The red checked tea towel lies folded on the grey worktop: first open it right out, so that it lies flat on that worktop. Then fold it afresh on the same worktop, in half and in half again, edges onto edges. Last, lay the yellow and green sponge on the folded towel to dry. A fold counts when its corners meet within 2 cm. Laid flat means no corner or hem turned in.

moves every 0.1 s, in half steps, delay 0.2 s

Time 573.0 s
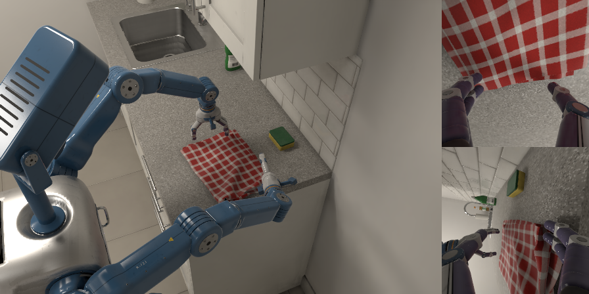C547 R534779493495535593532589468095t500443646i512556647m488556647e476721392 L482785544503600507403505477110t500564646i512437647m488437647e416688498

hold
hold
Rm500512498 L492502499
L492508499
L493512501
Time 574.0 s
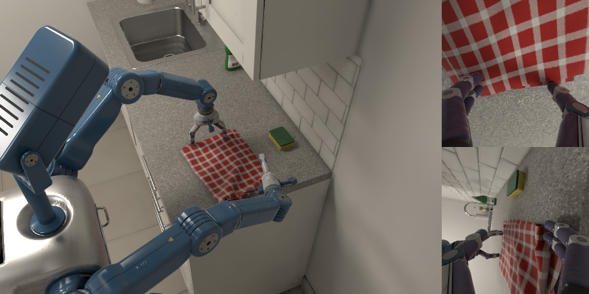C547 R534779493495535593531589468095t500443646i512556647m488556647e476721392 L481790543503600505403504477110t500564646i512437647m488437647e417690499

L493512498
L494510499
Rm500511498 L494510499500498500500
hold
Rm500511497
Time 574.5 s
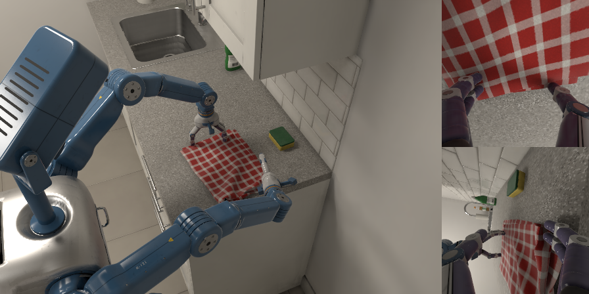C547 R534779493495535593532589468095t500443646i512556647m488556647e476721392 L481791543502600505403503477110t500564646i512437647m488437647e418692499

Lt500500499
Lt500497502i500501501m500500501
Lt500496503i500500501
Lm500499501
Lt500498502i500498501m500498501
Lt500500501m500497500
Rm500512498 Lt500501500i500497500m500496500
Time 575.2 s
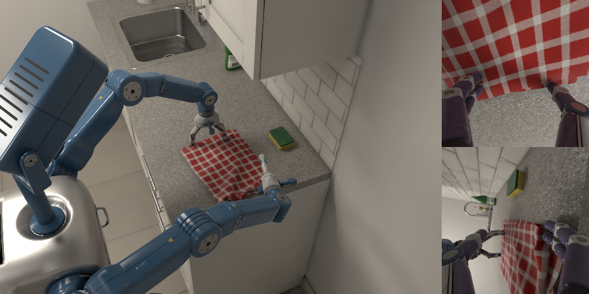C547 R534780493495535593532589468095t500443646i512556647m488555646e476721392 L481791543501600505403502477110t500563647i512436648m488436648e418692499

Lt500502500i500496499m500495499
Li500496499
Li500496499m500496499
Rm500512498 Lt500502500i500497500m500496499
Li500497500
Lt500503500i500497500m500497500
Lt500503500i500496499m500497499
Lt500504499i500494498m500494498
Lt500506499i500492497m500492497
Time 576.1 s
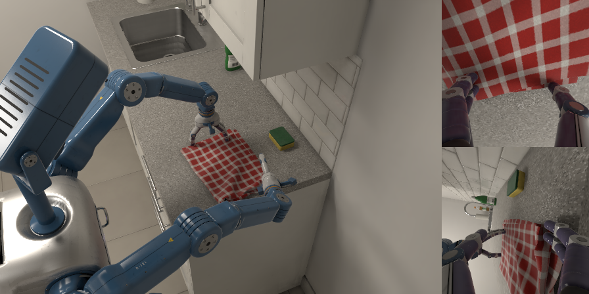C547 R534779493495535593531589468095t500443646i512556647m488556647e476721392 L481791543501600505403502476122t500567647i512428647m488428647e418692499

Lt500506498i500493497
Lt500506499i500494498m500494498
Lt500505499m500497499
Lt500505498
Lt500505498
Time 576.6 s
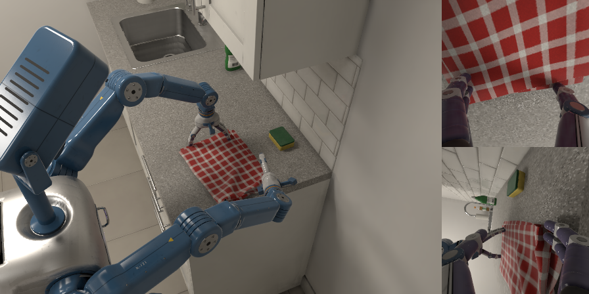C547 R534779493495535593531589468095t500443646i512556647m488556647e476721392 L481792543501600504403502476126t500575645i512418644m488419644e418692499

hold
Lt500503499
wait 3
Rm500511498
hold
L492500499502502493500
L490496498506504488500
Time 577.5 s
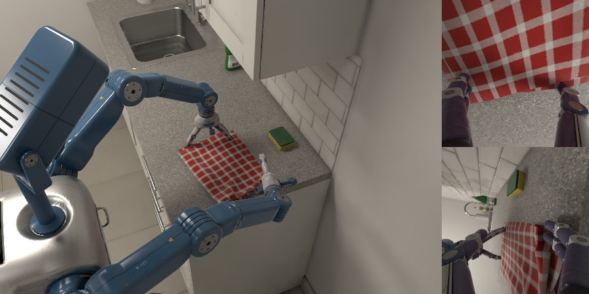C547 R534779493495535593531589468095t500443646i512556647m488556647e476721392 L481792543501600504403503476126t500580643i512418644m488418643e418692499

L489494496507506487500
L491494495507508487500
Rm500510498
hold
L494502502500500497500
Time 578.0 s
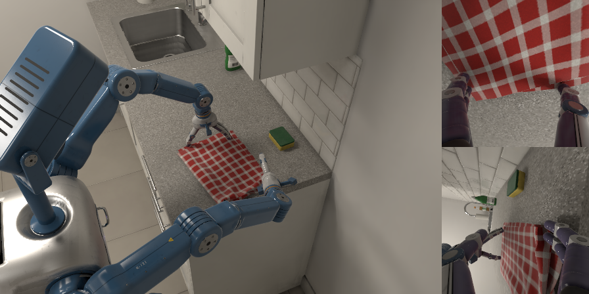C547 R534779493495535593531589468095t500443646i512556647m488556647e476721392 L481790542510599508402511481126t500580643i512418644m488418643e413687500

Rm500511498
hold
L493504501i500494497m500504502
Li500492495m500503501
Lm500512505
Li500495497m500512505
